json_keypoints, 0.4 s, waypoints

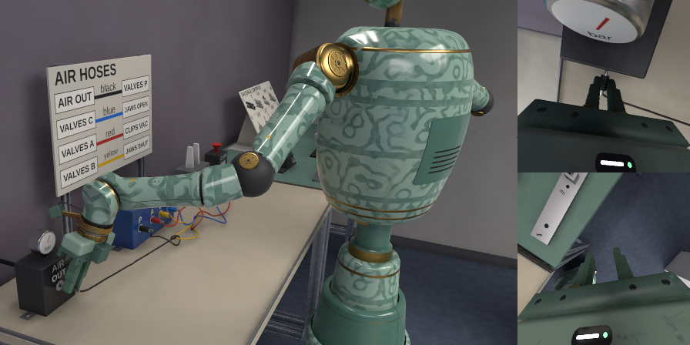R 337 -430 149, 30 -16 -94, -17 -98 11, 34. L 181 777 58, 14 33 -93, 50 -84 -22, 13. Base. Camera -709 1078 625, 70 -63 -32, -65 -76 6
{"right": {"points": [300.4, -410.9, 261.6, 341.4, -403.3, 145.8, 332.2, -456.1, 151.7]}, "left": {"points": [164.3, 736.9, 170.2, 189.7, 762.6, 54.5, 173.2, 790.4, 61.8]}, "base": [0.0, 0.0, 0.000]}

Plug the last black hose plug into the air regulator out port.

{"right": {"points": [301.6, -409.5, 261.8, 342.4, -402.0, 146.0, 333.2, -454.9, 151.9]}, "left": {"points": [168.6, 739.8, 169.6, 193.5, 768.4, 55.0, 180.1, 791.0, 60.8]}}
